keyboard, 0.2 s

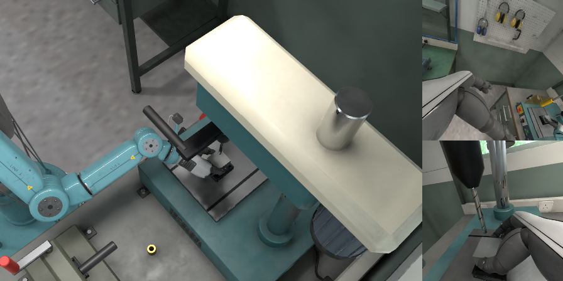R 98 1199 566, 63 64 44, 58 -1 -81, 27, tips 15 17 124, 14 74 125, 6 45 62. L -360 784 1015, 49 55 -68, -61 -34 -72, 96, tips 15 12 123, 21 -106 124, 4 -106 125. Camera 1379, 6 88 46, 100 -6 0

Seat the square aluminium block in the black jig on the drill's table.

R> a1 f4 s1 q1 x15
